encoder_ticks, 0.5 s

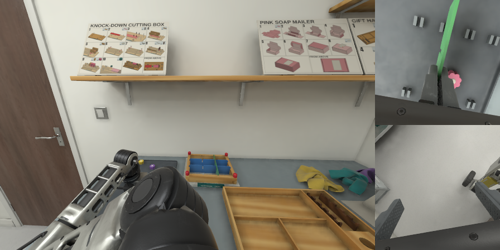R joints 145 53 -122 120 -51 116 -169, 272 -289 326, -32 -34 -88, -73 68 0, 110. L joints -57 1 91 121 -121 98 14, -81 539 70, 4 18 -98, 98 -21 0, 3. Torso joints 465. Base. Head 80 18. Camera 56 92 523, 17 94 -31, 98 -17 0
3697,2656,656,3415,1463,3364,128,110,1402,2060,3085,3425,667,3161,2211,3,465,0,0,2048,2958,2252

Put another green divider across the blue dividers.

3697,2657,656,3415,1462,3364,128,110,1386,2230,3122,3427,723,3268,2354,0,465,0,0,2048,2957,2252
